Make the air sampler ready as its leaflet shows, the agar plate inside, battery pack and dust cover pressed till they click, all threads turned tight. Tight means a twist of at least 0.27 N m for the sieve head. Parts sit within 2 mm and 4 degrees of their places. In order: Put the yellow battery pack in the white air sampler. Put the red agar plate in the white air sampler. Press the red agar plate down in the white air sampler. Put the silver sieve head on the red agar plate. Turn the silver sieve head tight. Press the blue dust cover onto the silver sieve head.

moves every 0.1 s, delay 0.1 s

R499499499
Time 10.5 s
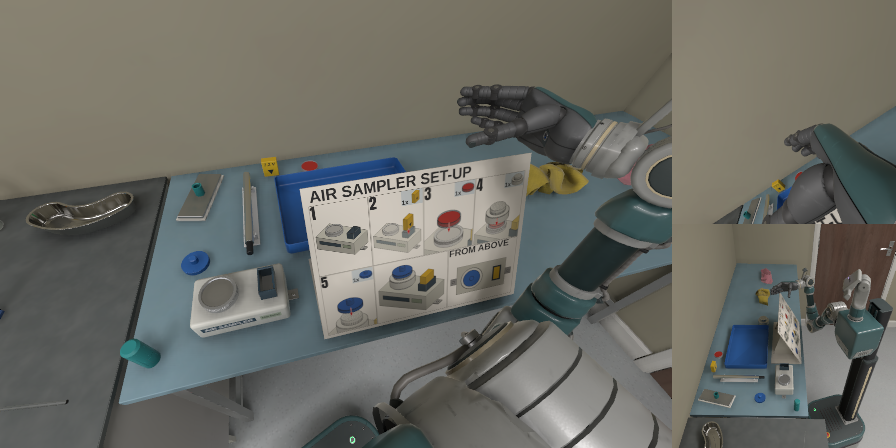C550 R544549342404518521520495598096t515488623i521606624m504606625r487607622l472604602e571620285

R499498499
R499493499e500494500
R500486499e499487499
R499479498e499480499
R499475498e501476500
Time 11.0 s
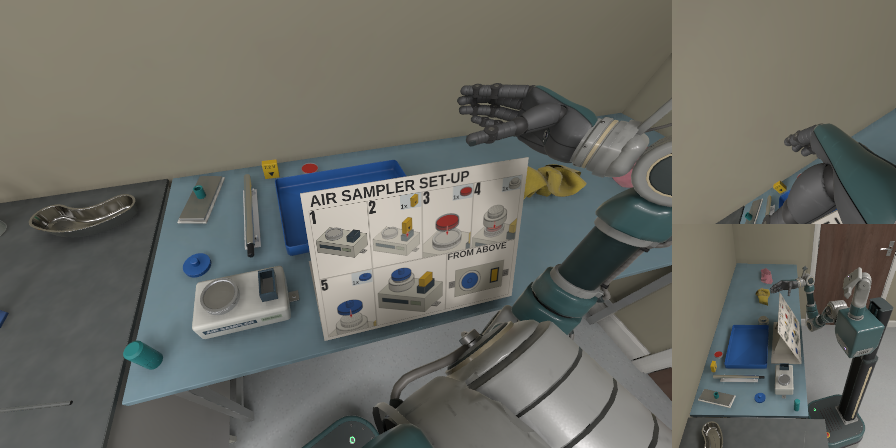C550 R544549342404518521520495598096t515488623i521606624m504606625r487607622l472604602e572619285

R499471498e504473503
R500473499e503475503
R500477499e500478501
R499477499e500478500
R499478499e499479499
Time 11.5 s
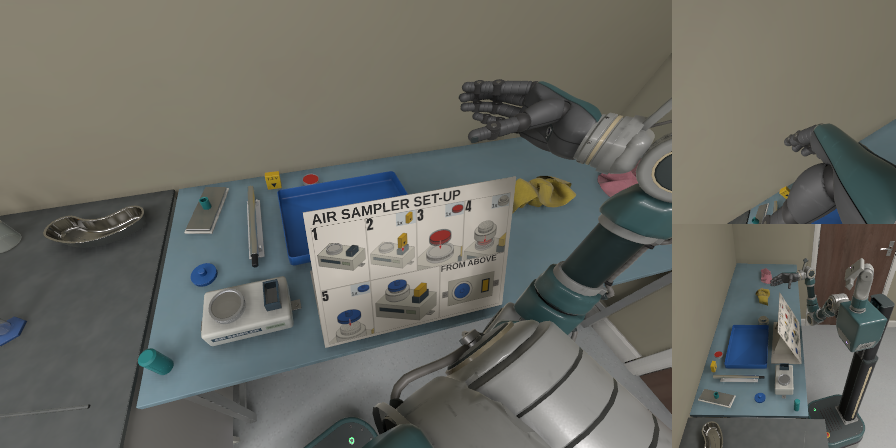C550 R544547342404518520520495598096t515488623i521606624m504606625r487607622l472604602e573618286

R499478499e499479499
R499479499e499479499
R499478498e500479499
R499477498e500478500
R499477499e500478500
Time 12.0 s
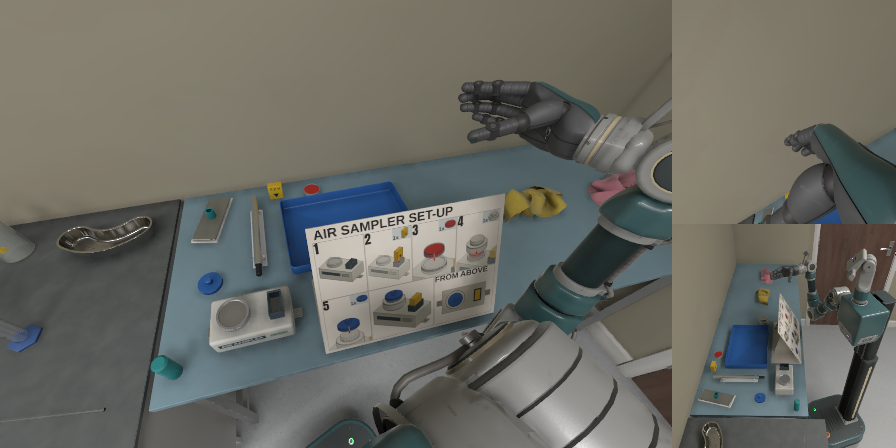C550 R544547341404518521520495598096t515488623i521606624m504606625r487607622l472604602e573618285

R499477499e500478500
R499478499e499479499
R499480498e497480498
R499485498e495483496
R500491499e496490497
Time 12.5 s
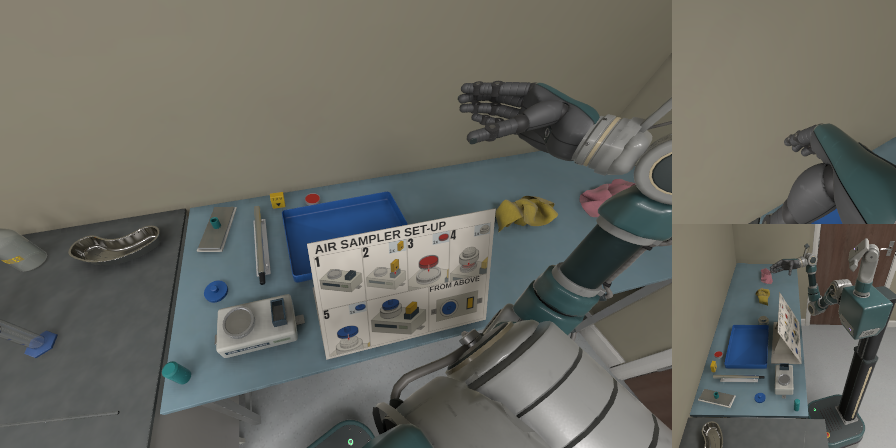C550 R544549341404518520520495598096t515488623i521606624m504606625r487607622l472604602e572619285

R500496499
hold
hold
hold
hold
R494502501500500499500
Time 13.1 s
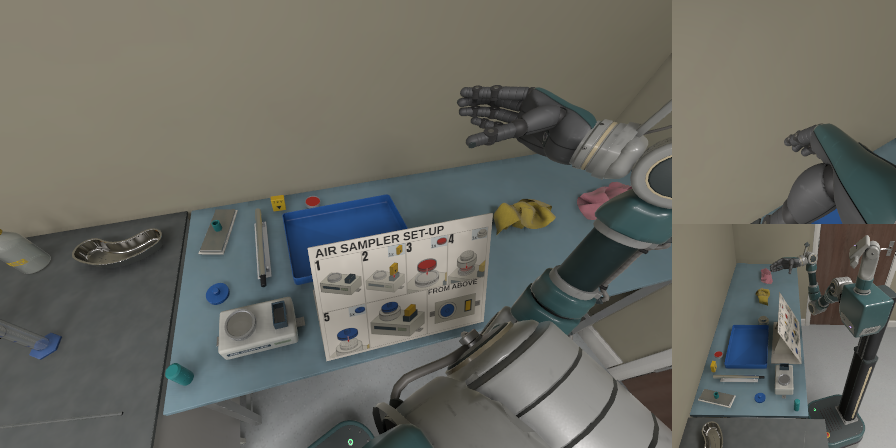C550 R544549342404518521520495598096t515488623i521606624m504606625r487607622l472604602e571620284

R488506503500501498500
R477513507499501496500
R468519511498502495500
R459526516497503494500
R453530518496503493500
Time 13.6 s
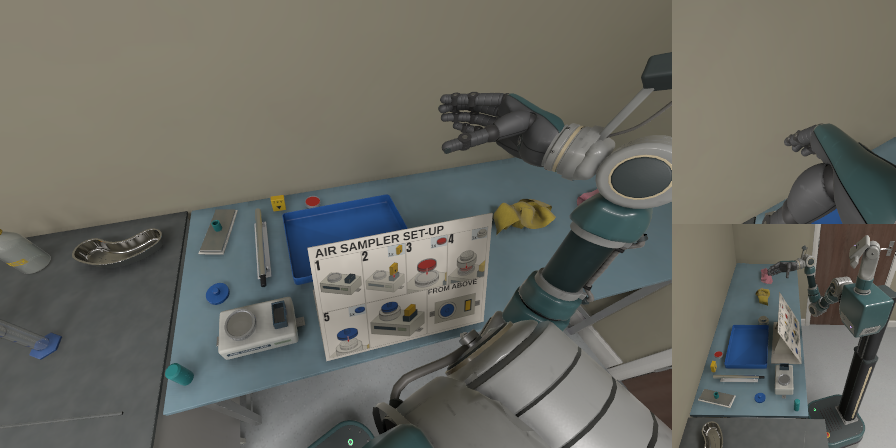C550 R535555345405524522521495598096t515488623i521606624m504606625r487607622l472604602e568623282

R449532519496503492500
R448532520497504491500
R448532520497504491500e486506504
R448532520497504491500e483505508
R449532520497504492500e481504511
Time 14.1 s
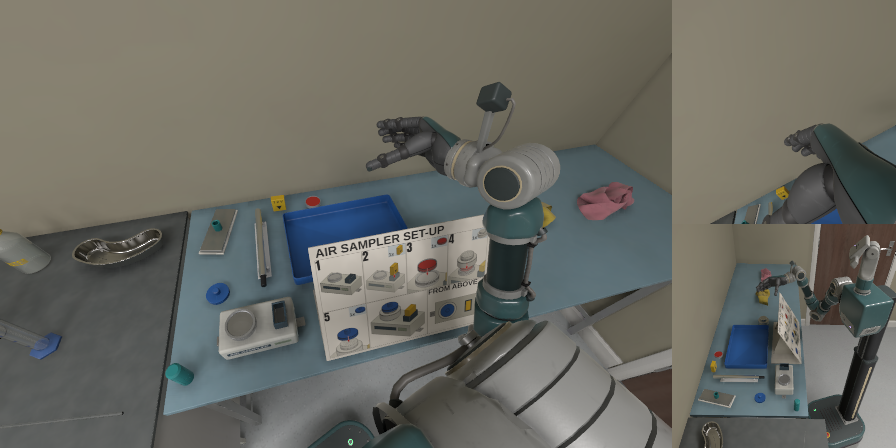C550 R510572356411538525526498597096t515488623i521606624m504606625r487607622l472604602e561626282

R449533519497504492500e479503512
R449533519496503491500e475503514
R450531519497503491500e471502515
R455528517497503492500e472502513
R463523514498503494500e476502511
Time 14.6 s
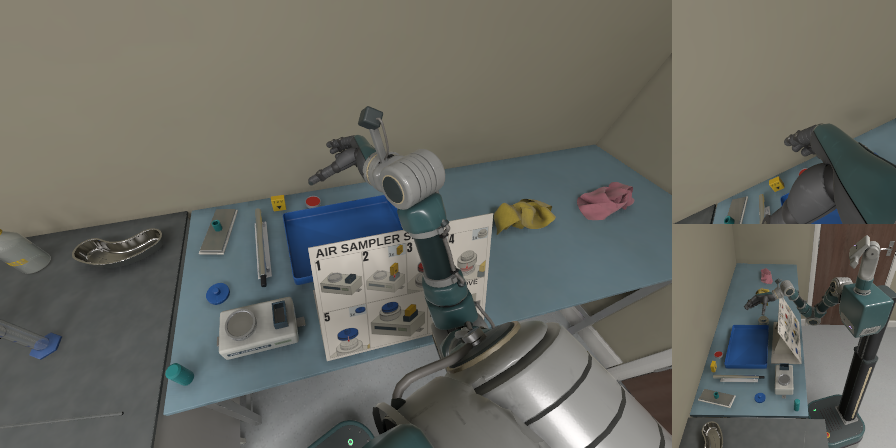C550 R485589366419552527531499595096t515488623i521606624m504606625r487607622l472604602e549628289

R474516509498502496500e482500508
R483510505499502497500e488500505
R492504502
hold
hold
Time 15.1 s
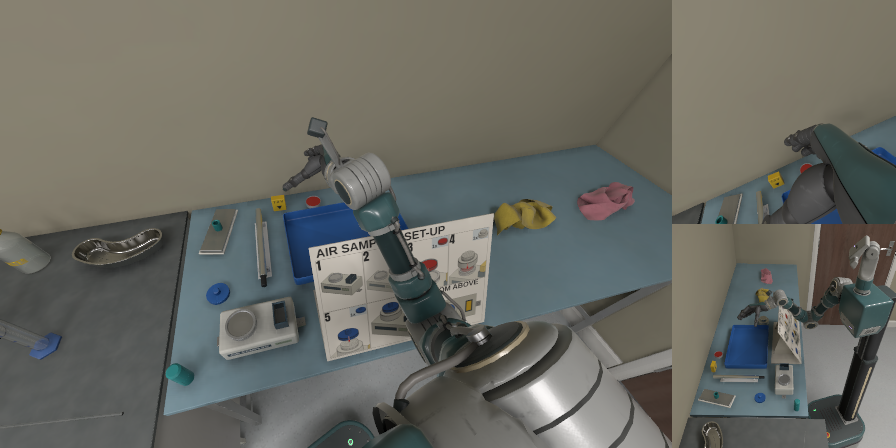C550 R475595370423558528534500594096t515488623i521606624m504606625r487607622l472604602e543628291

hold
hold
hold
R499499497
hold
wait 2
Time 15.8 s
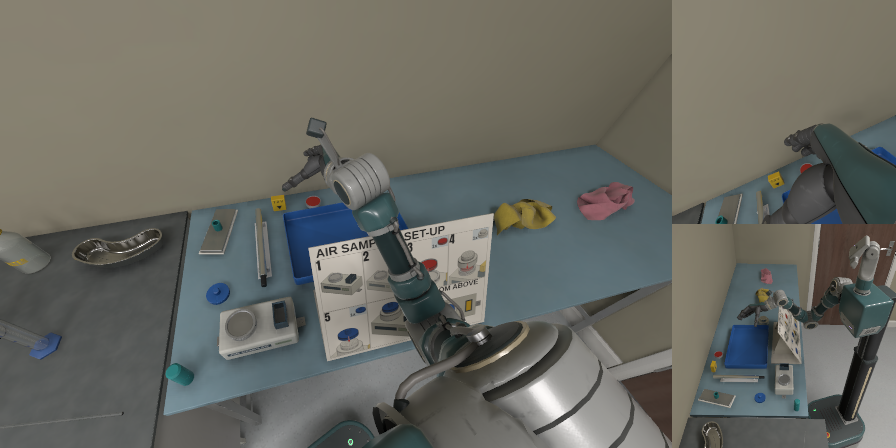C550 R475595370423557528534500594096t515488623i521606624m504606625r487607622l472604602e543628291

hold
Re520491508
Re539481516
Re548473520
Re545470520
R500498498e542466519
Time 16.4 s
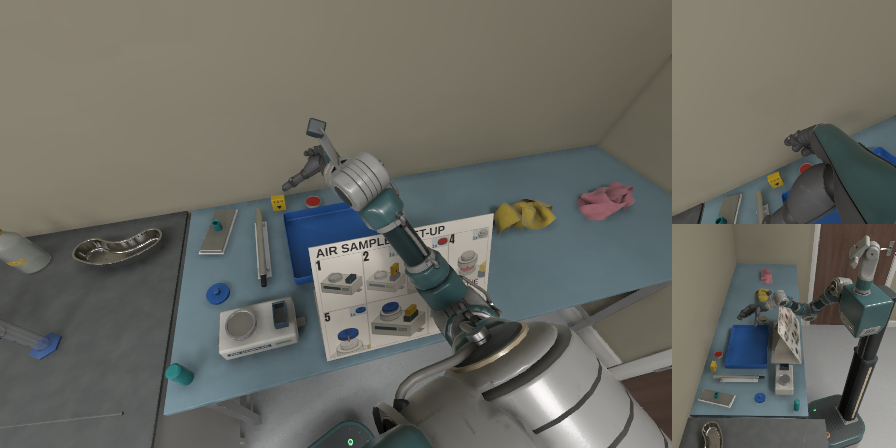C550 R474595370423557528534500594096t515488623i521606624m504606625r487607622l472604602e559619298

Re539463519
Re536460518
Re532459517
R500499499e528458516
Re524458514
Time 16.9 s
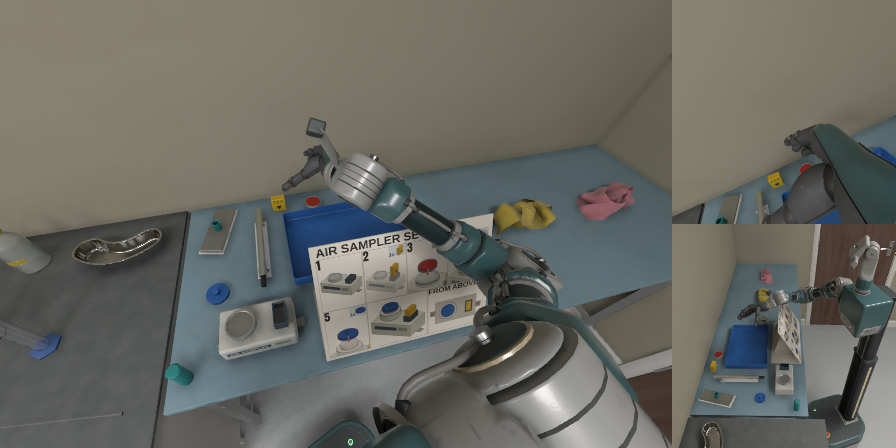C550 R474595369423557528534499594096t515488623i521606624m504606625r487607622l472604602e575599307

R500499499e520459513
Re517460511
Re513463510
R501499498500500500500e510465508
Re508470506
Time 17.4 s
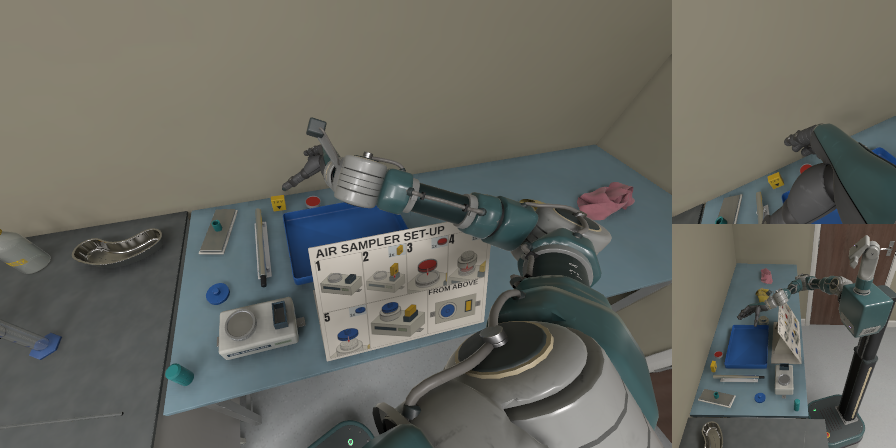C550 R474595369423557528533500594096t515488623i521606624m504606625r487607622l472604602e582581313

Re507472505
R500499499500500500500e505475505
Re504478504
Re504480503
R500499498500500500500e502480503
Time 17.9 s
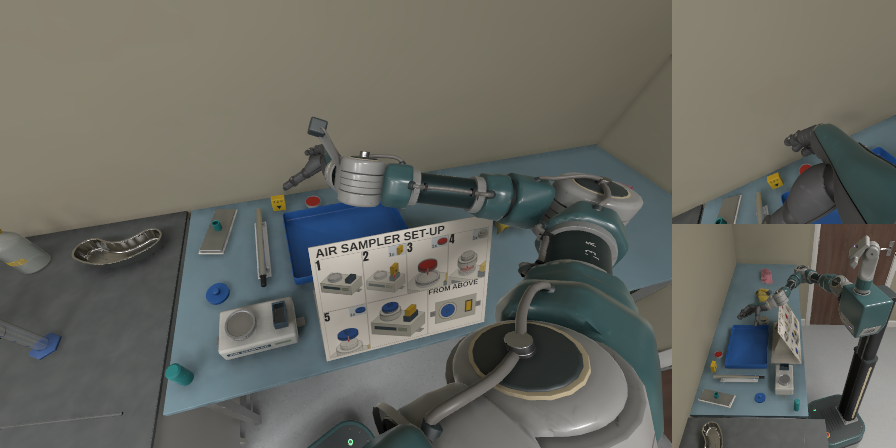C550 R474595369423557528533500594096t515488623i521606624m504606625r487607622l472604602e584569315

Re501480503
R500499498e501482502
Re500483502
Re502485501
R500499499500500500500e499485502
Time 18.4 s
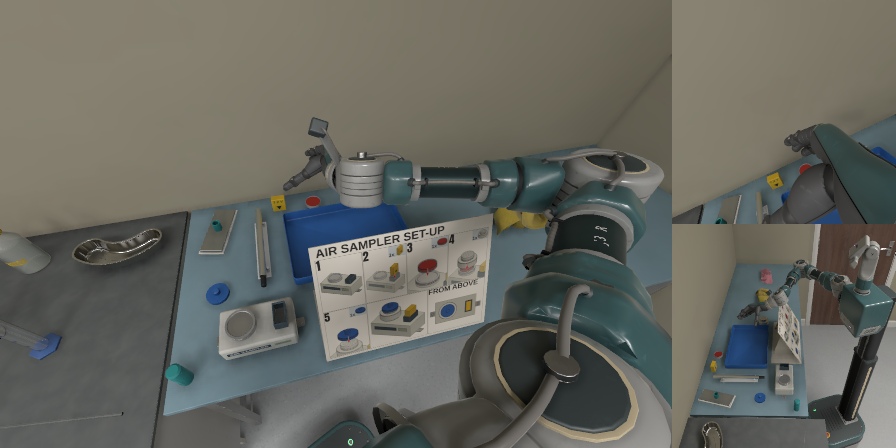C550 R474595369423558528533499594096t515488623i521606624m504606625r487607622l472604602e584561317

Re499485502
R499499498e499486502
Re500490501
R499500498500500500500
hold
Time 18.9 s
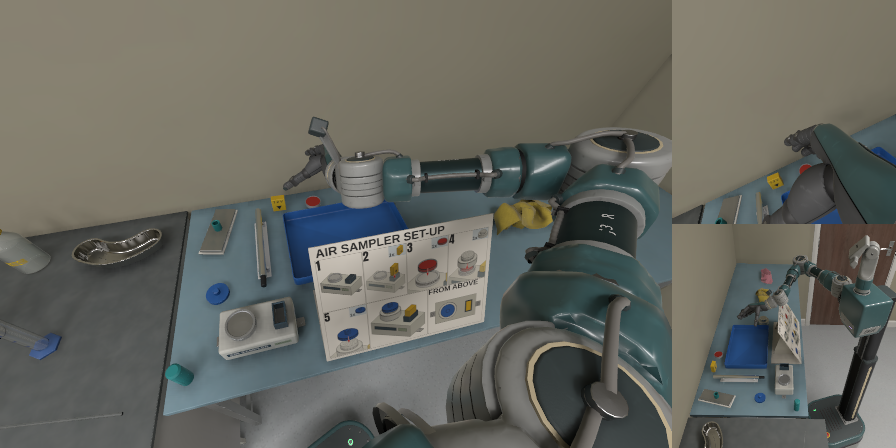C550 R474595369423558528533499594096t515488623i521606624m504606625r487607622l472604602e583555318

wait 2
B501500501
B507496507
B518490519
B532482533
B543477544
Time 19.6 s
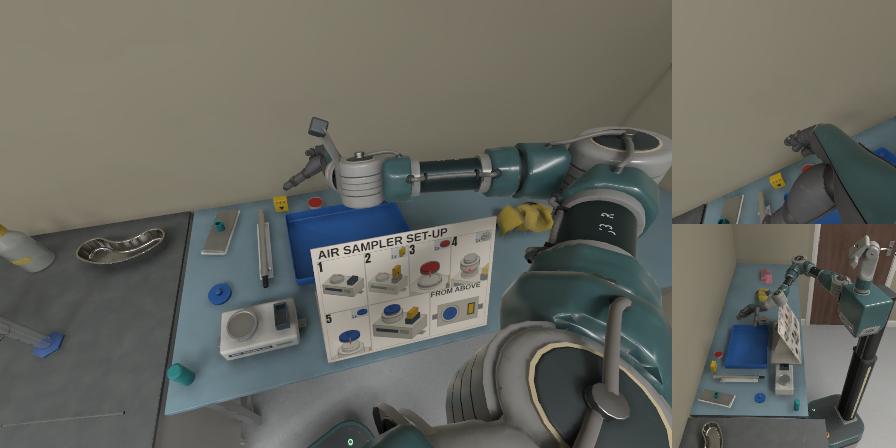C549 R474594370423557528533499594096t515488623i521606624m504606625r487607622l472604602e582555323

R498502504499500500500 B549474550
B549474550
B544476545
B535481536
B523488524
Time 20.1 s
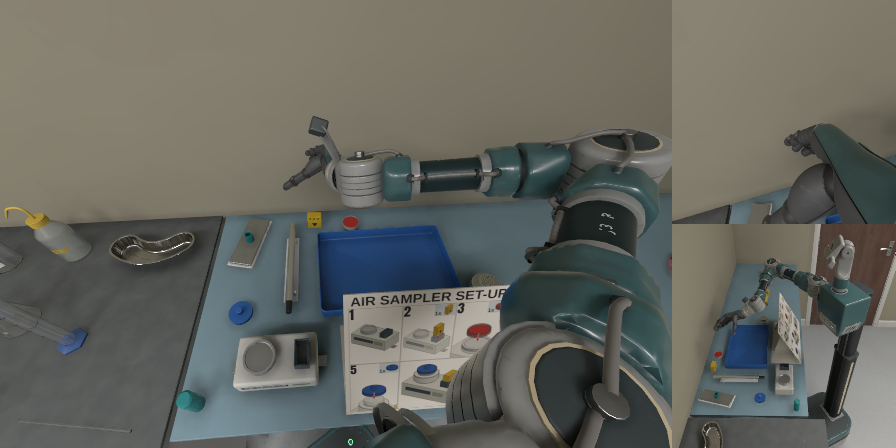C550 R474595369423558527533500594096t515488623i521606624m504606625r487607622l472604602e582555319

hold
hold
hold
hold
hold
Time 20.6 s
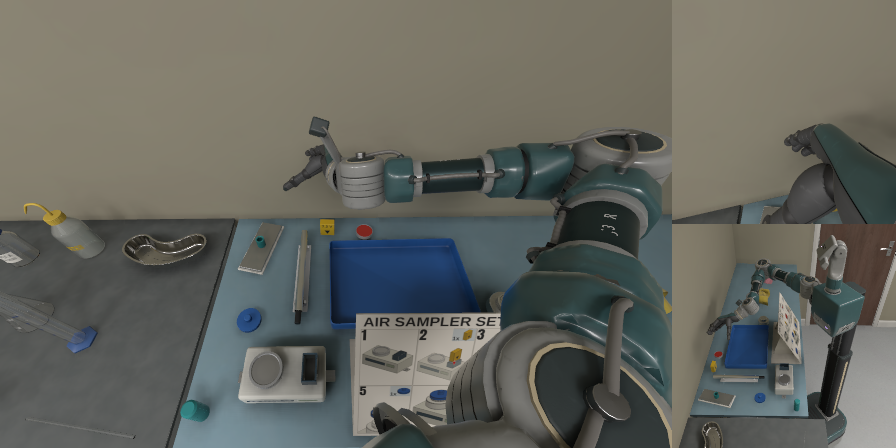C550 R475594369423557528533499594096t515488623i521606624m504606625r487607622l472604602e584555318

hold
hold
hold
hold
hold
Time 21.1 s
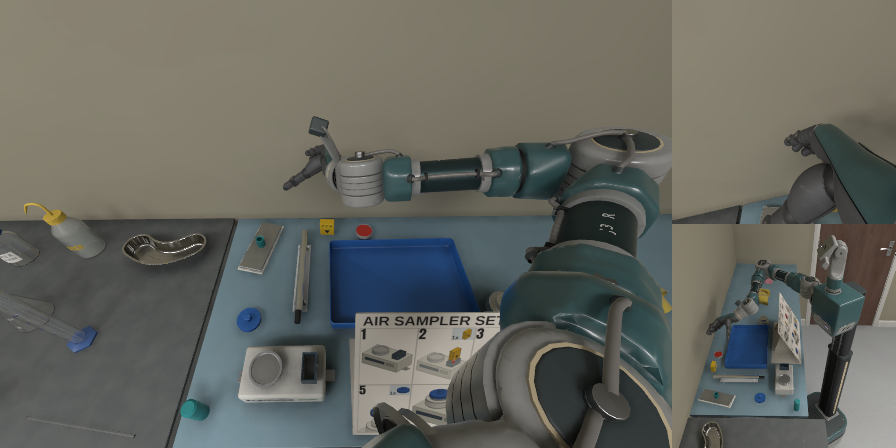C550 R474595369423558527533500594096t515488623i521606624m504606625r487607622l472604602e584555318

hold
Rm500498500
Ri498500500m500481499r500489501l500498501
Ri496500500m500456485r500458494l502476507
Ri495500500m502445462r502437467l506446496
Rm502459456r503450448l507439468
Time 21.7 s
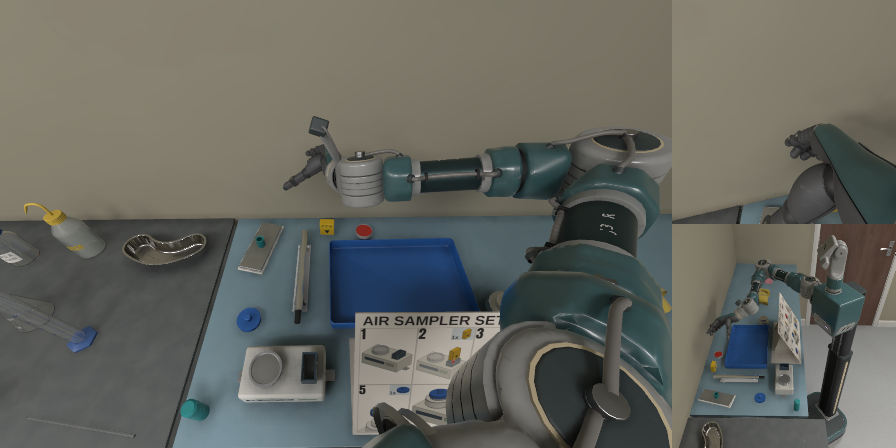C550 R474595369423558527533500594086t515488623i518605624m504572617r487577620l473589608e583555318

Ri498500500m502483469l505462455
Rl501489465
Rm500499494l500500486
Ri500499500m500500496r500500495l500501494
R501503500500499499500t500506501i500494501
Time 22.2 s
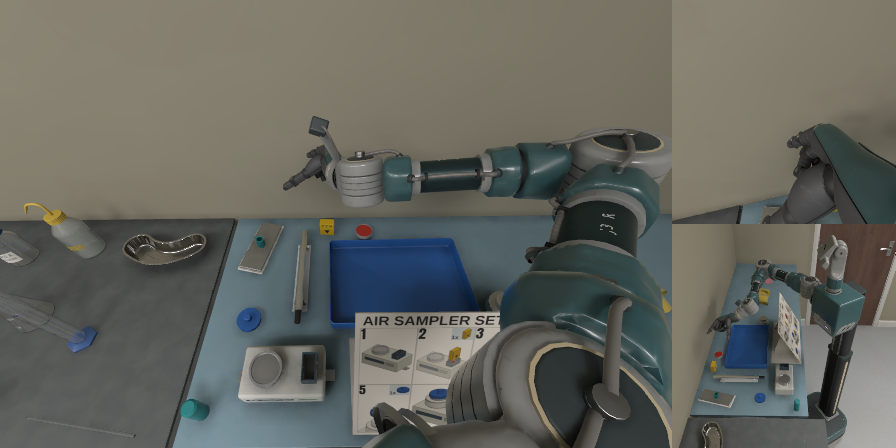C550 R474595369423558527533500594072t515488623i515605624m506543576r490540570l478538563e583555318

R504508502t500511501i500489501
R509518505499497497500t500512501i500486501
R514528509498495495500t500513500i500486500
R518540514498493493500t500513500i500487500
R521549517498492491500t500513500i500488500
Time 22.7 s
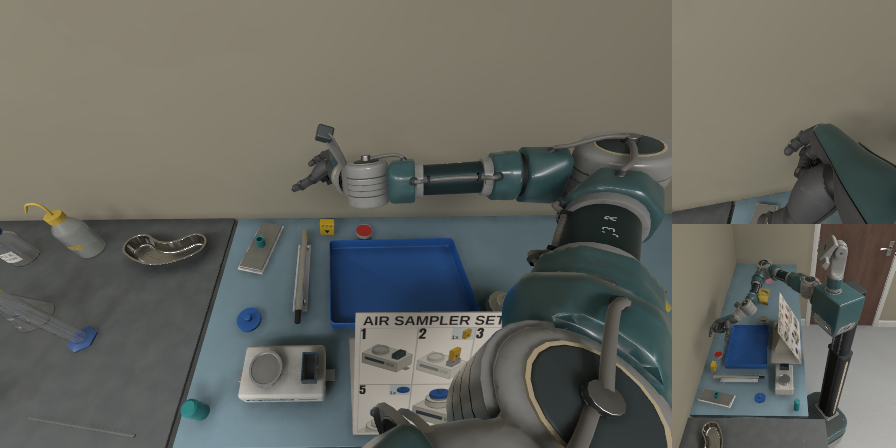C550 R479604373425562522528500596047t515504624i516587625m506544575r490540566l478539560e586557316

R523554517498492490500t500506500i500494500
R523555517498492490500t500504500i500496500e498505502
R522555516499491490500t500503500e492507506
R522555517499491490500e490507508
R521551515499492491500i500497500
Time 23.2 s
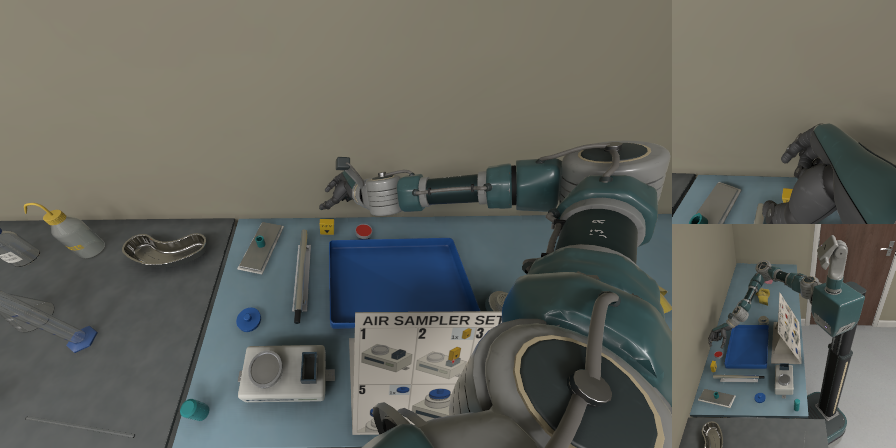C550 R490632381434574509513499599032t515514624i516577625m506544575r490540566l478539560e583560317

R518544513499493492500t500509499i500489499m500500498r500501498l500500498
R513533509499495494500t500503500i500498500m500500499r500501500l500500499
R509522506500497496500t500499500i500504500
R504511502t500497500m500500501r500500501l501500501
R502504500500500498500t500498500i499503500
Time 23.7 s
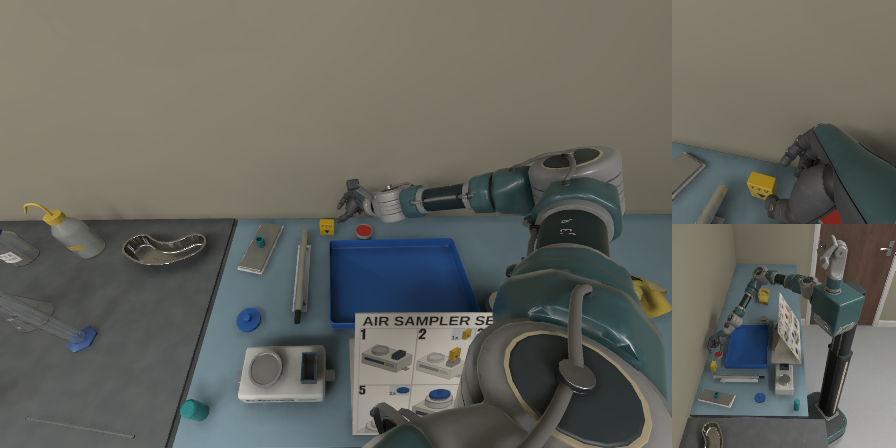C550 R497651387441581502503500600027t515517624i516575625m506544573r490541566l478539559e579564320

R500499499500500499500
hold
hold
R496502500t500503500i500497500
R491506501t500507500i501494500r500500499
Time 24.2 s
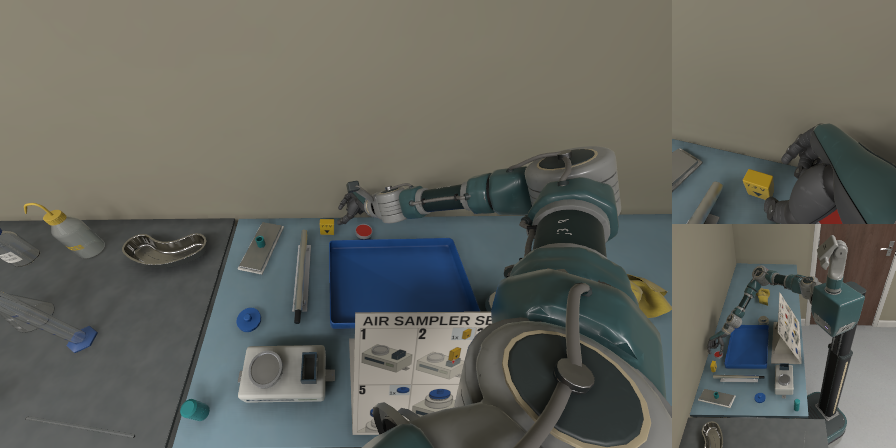C550 R497652387442582502503500600028t515517624i515577625m506544574r490540566l479539560e578564320

R483512503t500502500i500499500r500499500
R479516505501499500500t500505500i500495500r500500499
R479518504t501511498i501489498m500500497r500500497l500500498
R484518503t500502500i500498500m501500500r499500500l499500500
R490516501t500496501i500503501m500500501r500500501l500500501
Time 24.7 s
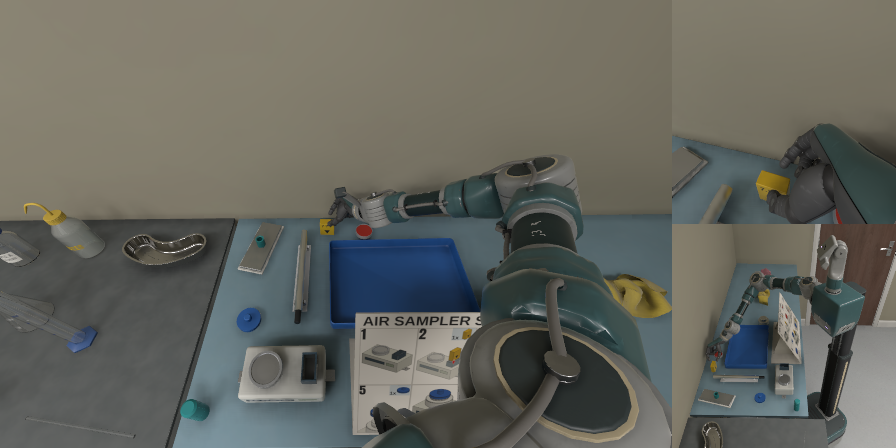C550 R488660389442581501502500600013t516528623i516567624m506544572r490540564l479539559e570572324

R496515500t499493501i499506501l500500501
R499511499
R500507499
R500503499
hold
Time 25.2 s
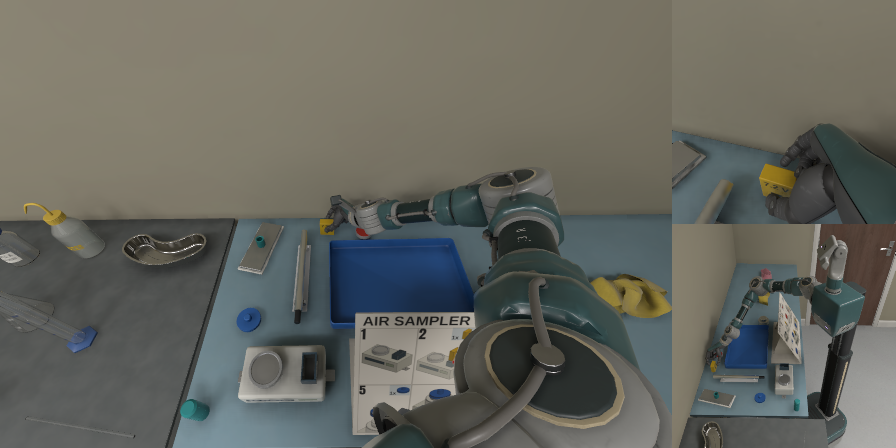C550 R487665390442581501502500600023t515521624i515573625m506544574r490540566l479539560e568576324

hold
Rt500504500i500498500
Rt500506500i500495500
hold
Rt500505500i500495500
Rt500504500i500495500
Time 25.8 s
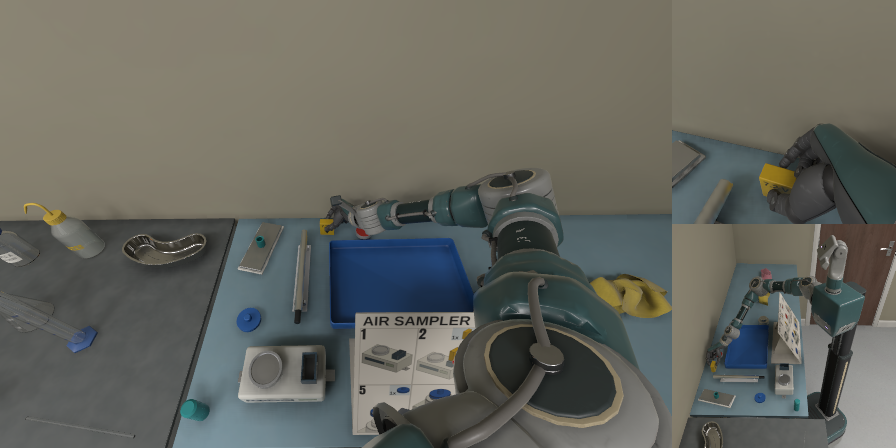C550 R487665390442581501502500600014t515527624i515568625m506544574r490540566l479539560e568576324

Rt500504500i500495500
Rt500504500i500495500
Rt500499500i500495500
Rt501507498i501492498
Rt502522492i504478491m500500497r500500498l500501498
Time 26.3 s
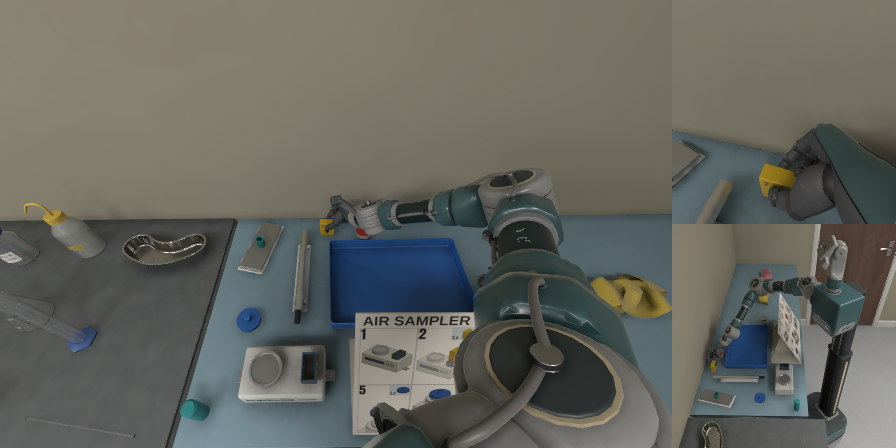C550 R487665390442581502502500600010t515529624i515562626m506544574r490540566l479539560e568576324

Rt504536484i506468483r500500497l501500497
Rt505539481i507465481m500500497l501501497
Rt505539481i506465481m500500497r500500497l501501497
Rm500500497r500500497
Rm500500497l500500498
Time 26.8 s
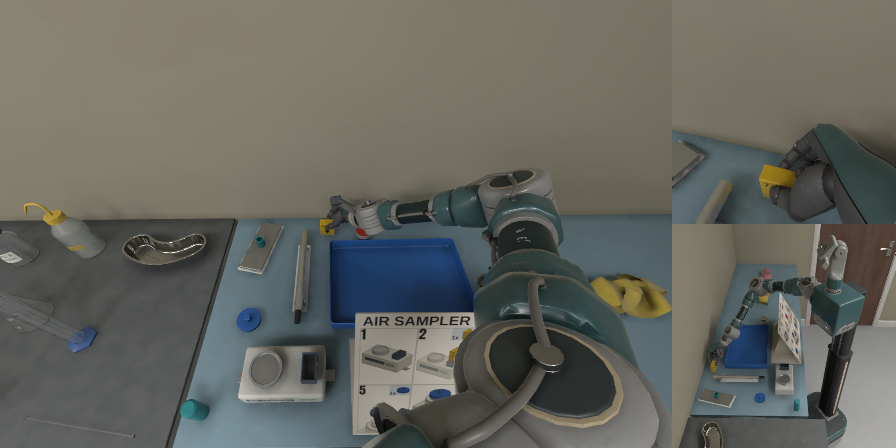C550 R487665390442581501502500600006t515531624i516561625m506544569r490540561l479540555e568576324

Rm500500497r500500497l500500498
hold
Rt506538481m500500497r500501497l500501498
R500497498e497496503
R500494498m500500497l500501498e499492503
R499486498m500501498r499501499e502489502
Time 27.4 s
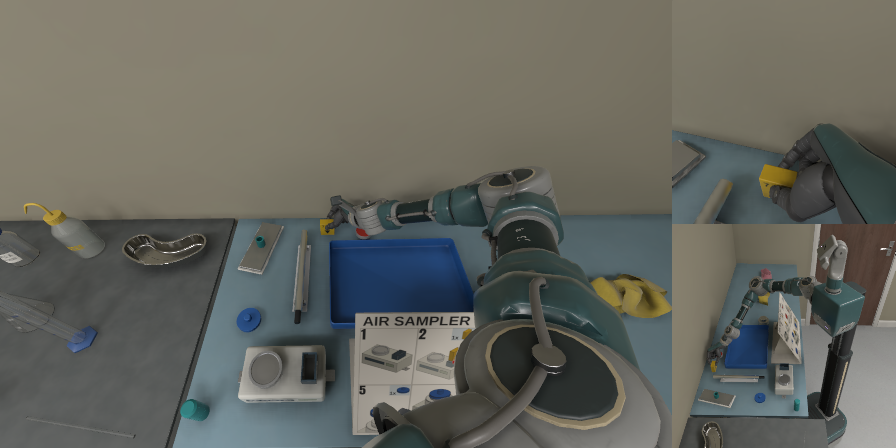C550 R487665390442581502502500600006t515531624i516561625m506544565r491541557l479541552e568575325

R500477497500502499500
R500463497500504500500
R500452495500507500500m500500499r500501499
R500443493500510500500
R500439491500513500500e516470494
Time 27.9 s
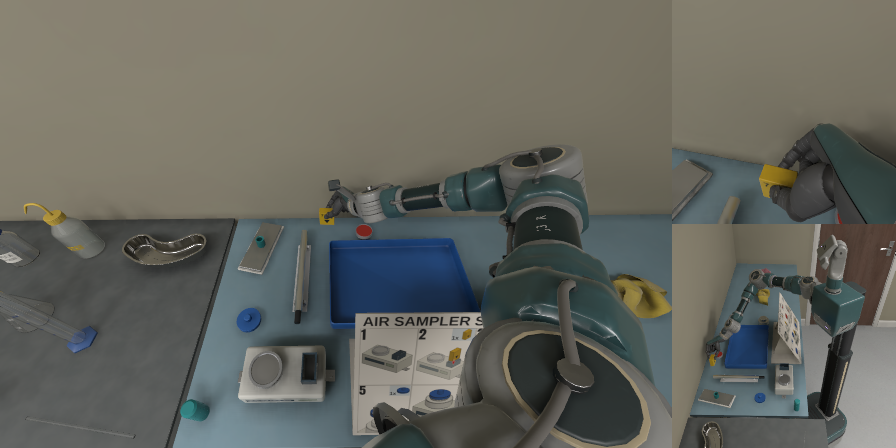C550 R488646389443582507512499599000t516541621i517550622m506545563r490542556l478542551e574563324

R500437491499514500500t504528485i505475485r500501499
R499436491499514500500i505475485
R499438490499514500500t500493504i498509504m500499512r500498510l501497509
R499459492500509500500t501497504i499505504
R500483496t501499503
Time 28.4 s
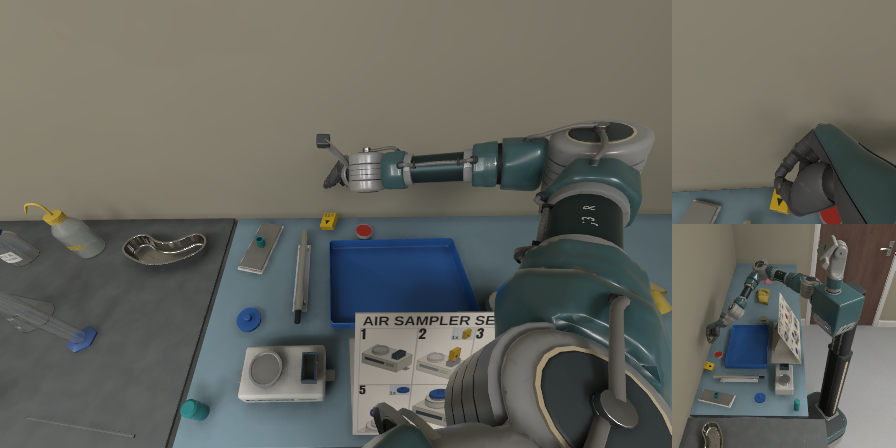C550 R488616386446582520534500594000t515539623i516555625m507543572r490540564l479539558e580554321

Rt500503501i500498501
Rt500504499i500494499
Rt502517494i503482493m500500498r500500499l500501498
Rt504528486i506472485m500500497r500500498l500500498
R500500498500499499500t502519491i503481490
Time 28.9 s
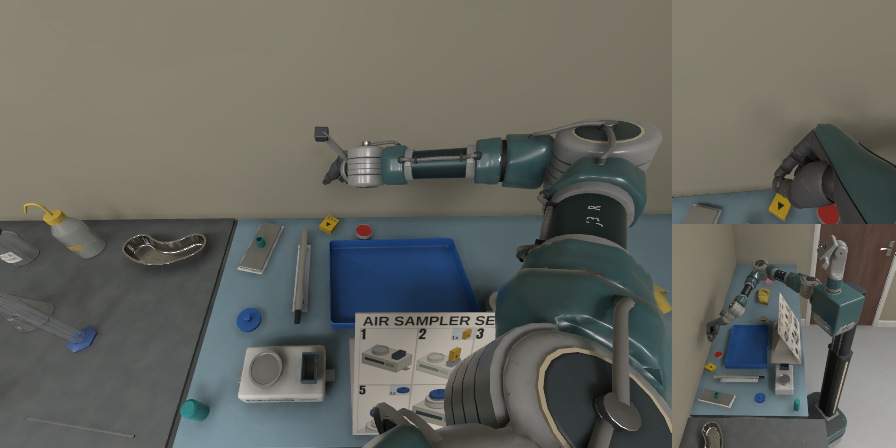C550 R488616386446582520534500594000t515543624i517551625m506544572r490541565l479539558e580554320

R499501498500498497500t500493500i499507500m500499500
R499504499500495493500t501469501i498531501m500500502r500500502l500500501
R498507499500492490500t501465502i498532502m500500503
R498510499500489487500t500470500i498528500
R497511498500488485500
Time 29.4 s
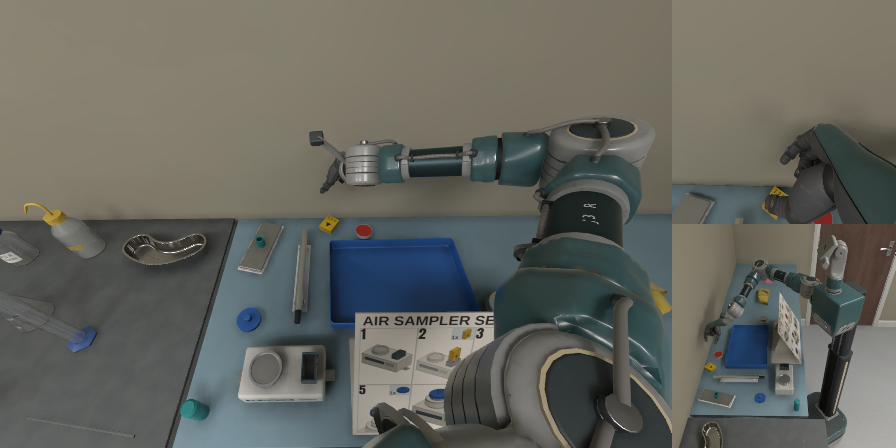C550 R488619385455588514523496597038t515511625i516583627m506543574r490540566l479539559e578553322

R497512498500487484500
R497512498500487484500t500499500i500501500
R497513498500487484500
R497513498500487484500i500499500
R497513498500487484500e485494508
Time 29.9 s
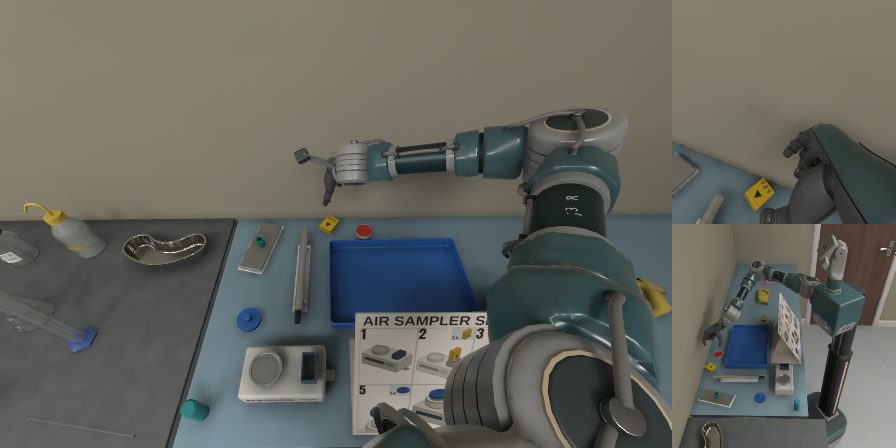C550 R488627385479598507499493600045t515506624i515588626m506544574r490541566l479539559e572552326

R497512498500487484500
R496512498500487484500
R497513497500488484500
R497514497501487485500
R498515498501487485500
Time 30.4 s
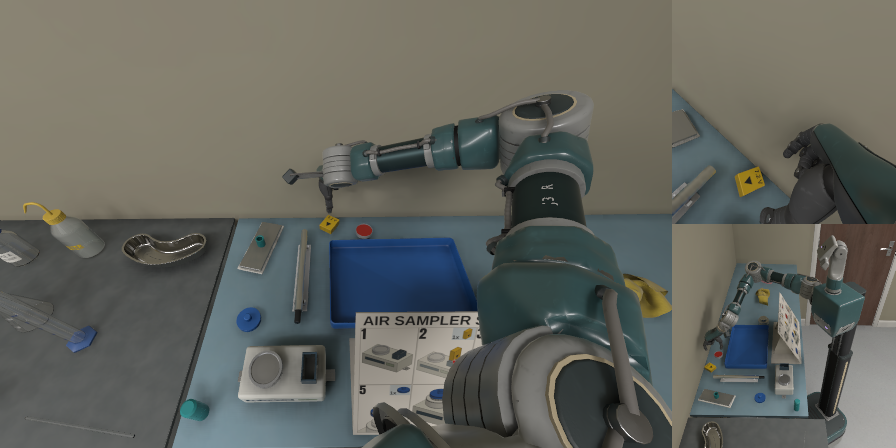C550 R488633384505600505475496597045t515506624i515587626m506544574r490541566l479539559e563550330

R498516499503486486500
R498517500505486487500e487509506
R498519500506485488500e491512505
R498521501507484489500
R499522502508484490500
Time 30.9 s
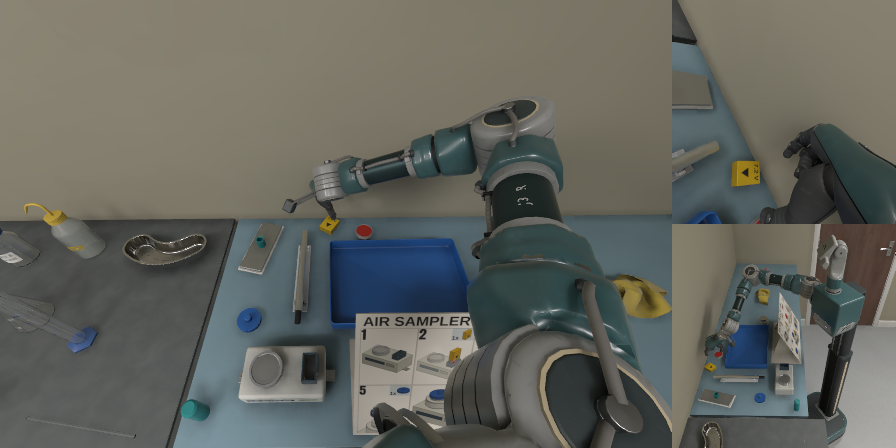C550 R488643386525595517450497587045t515506624i515587626m506544574r490541566l479539559e557554332

R499521502509484490500
R499521501509483490500e495515501
R499521501508483490500e499518499
R500521502508484491500
R500521502508484491500
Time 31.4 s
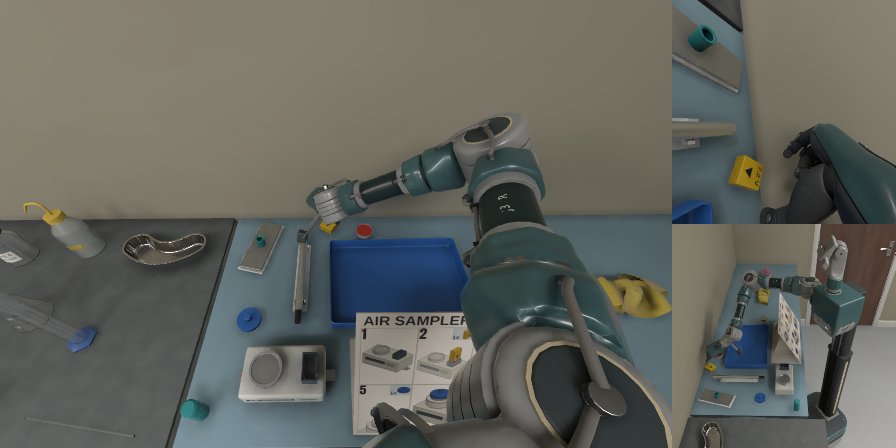C550 R487654388532587539427496568045t515506624i515587626m506544574r490541566l479539559e555561333

R500521502508485491500
R499519501507486491500
R499514501506489494500
R500509500504493496500
R500504499502496498500
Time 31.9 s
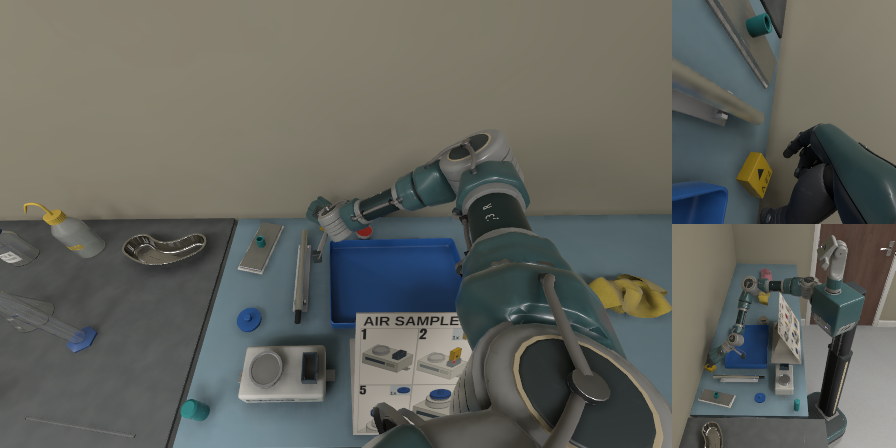C550 R487662390532577555414500551045t515506624i515587626m506544574r490541566l479539559e552567333

hold
hold
R501501501
R501504504t500504500i500497500
R501509509499501501500
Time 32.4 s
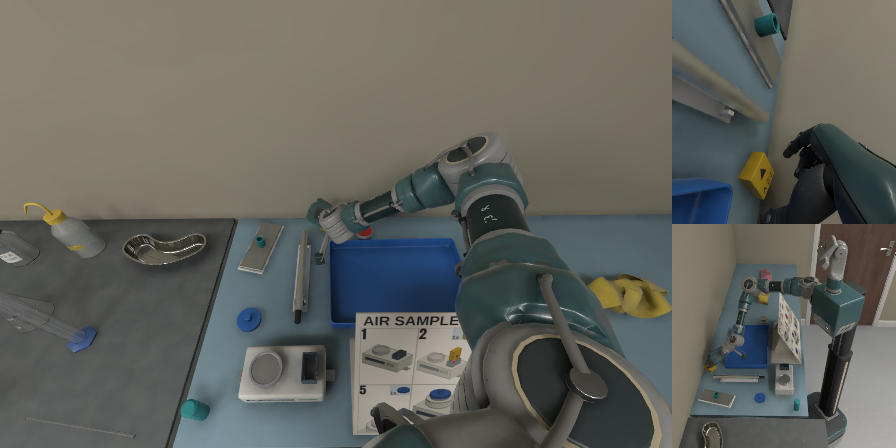C550 R488663391532577555413500550044t515507624i515587626m506544574r490541566l479539559e552568333

R501513512t500504500i500497500
R503514513499501501500t500504500i500497500
R503513510499500501500t500501500i500499500
R503510508t500502500i500498500m500500498r500500498l500501499
R504508505t500499500i500500499m499500500r500499500l500500501
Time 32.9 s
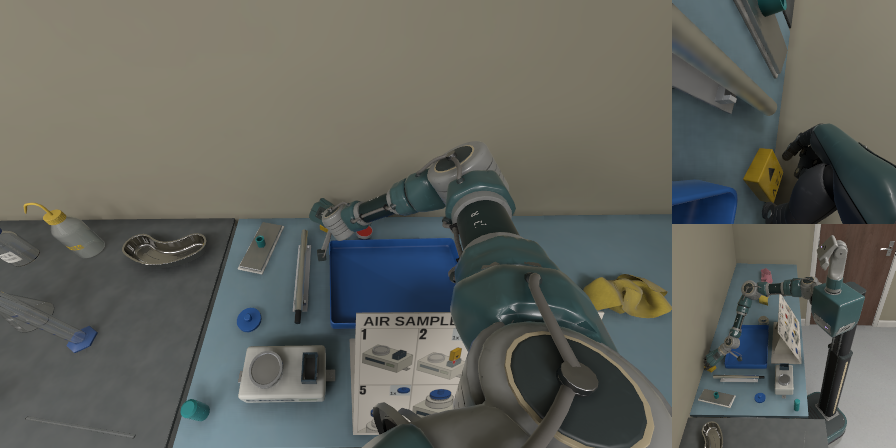C550 R489670397531579553414500551037t515511625i515583626m506544574r490541566l479539559e549572333

R503507504t500502500i500497500m500500499r500500499l501500500
R503507504t500501500i500499500m500500501r500500501l500500501
R502505503t500502500i500497500m501500500l500500499
R501502502t500502500i500497500m500500498r500500499
R501501500t500501500i499500500m500500501r500500501l501500500
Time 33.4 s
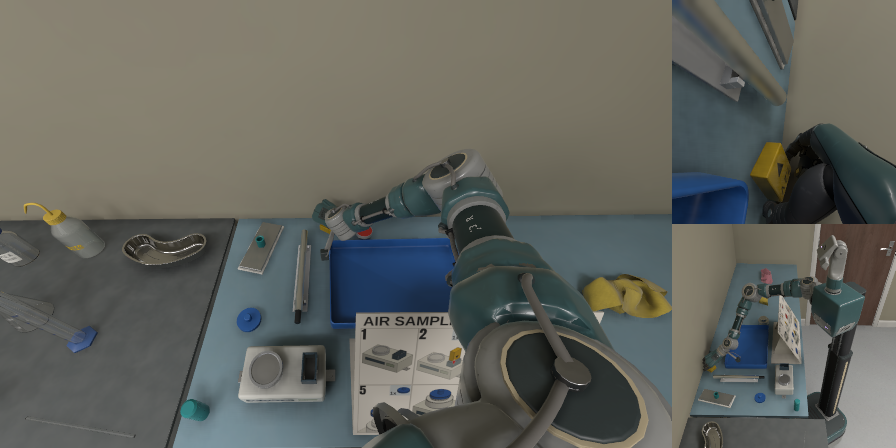C550 R490674399531579553414500550034t515513624i515579625m507544573r490540566l478539559e547575332

Ri500501500m500500501r500500501
Rt500499500r500500501l500500501
Rt500502500i500497500
Rt500505500i500495500
Ri500495500
Rt500505500i500495500
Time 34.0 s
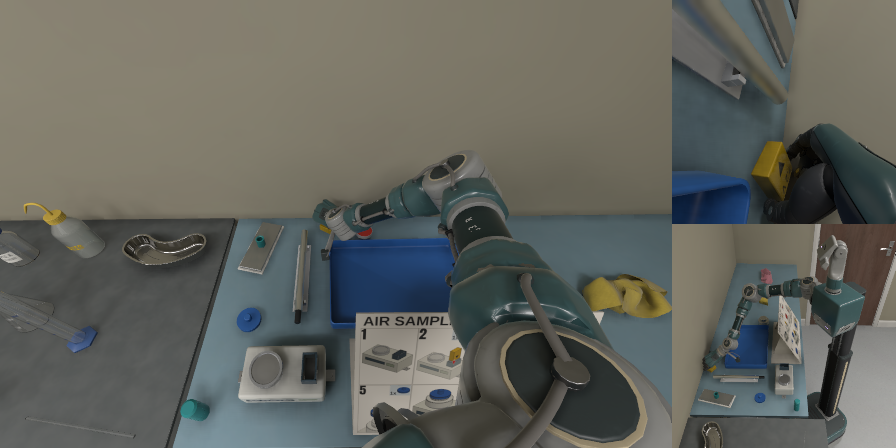C550 R490674399531579554414500550028t515517625i515576626m507544574r490540566l478539560e548575332

Rt500504500i500499500
Rt500502500i500497500m500500499r500500499l501500499
Rm500500498r500500498l501500498
Rt500503499i500495499m500500497r500500497
Rl500501498
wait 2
R499497497500501500500
R498495495500502500500
R498491492500503500500
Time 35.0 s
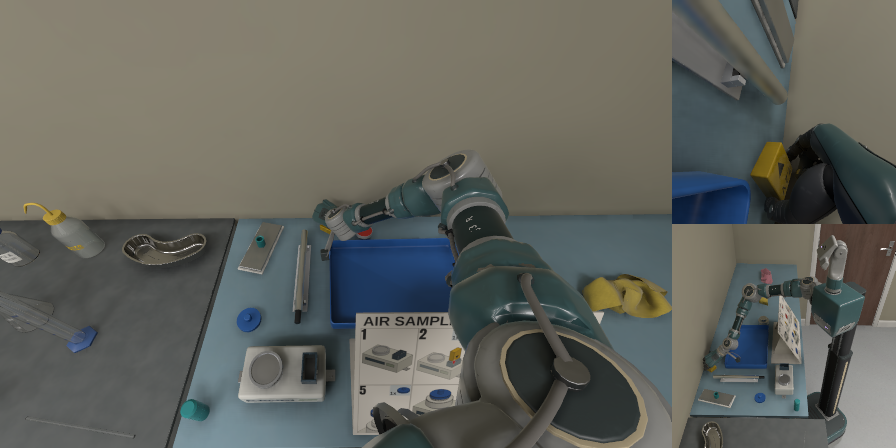C550 R490673398532579553414500551027t515517624i514575625m507544571r490540563l479540557e548574332

R498489490499504501500
R497487489499504501500
R496486489499504500500
R496487489499504500500
R497487489499506501500
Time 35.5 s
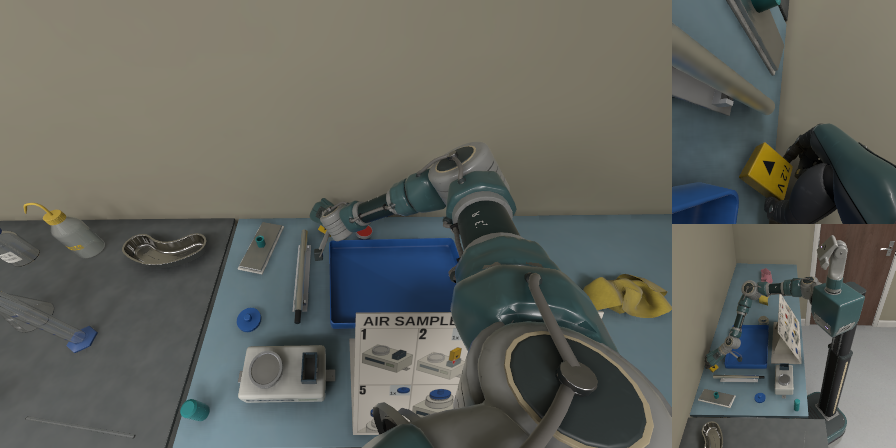C550 R489668394534580550418500557027t515517624i514575625m507544571r490540563l479540557e550571333

R498489490498508503500
R498491492496511505500
R498493494494513507500e496496502
R498493496494515509500
R498493496494516509500
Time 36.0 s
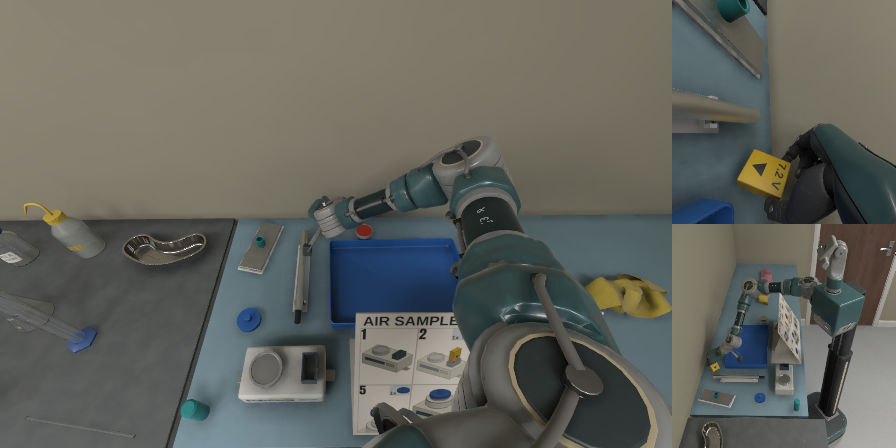C550 R488664390535586537431498572027t515517624i514575625m507544571r490540563l479540557e550568333

R499495495493517509500
R499495495493517509500
R500495496493516509500
R500494496493516510500
R500495497494515511500
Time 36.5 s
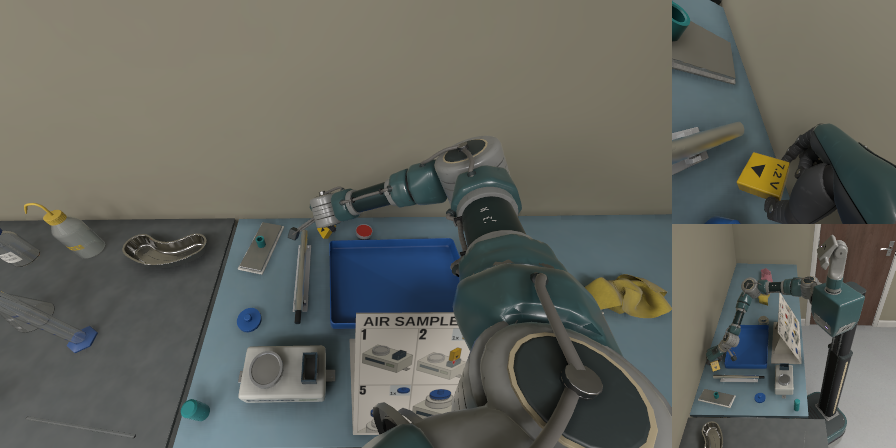C550 R488662388528595516455499589027t515517624i514575625m507544571r490540563l479540557e551569333

R501496497495513513500
R503497498496511514500e511500497
R503498499496509516500
R503498499497508518500
R503499499497508518500
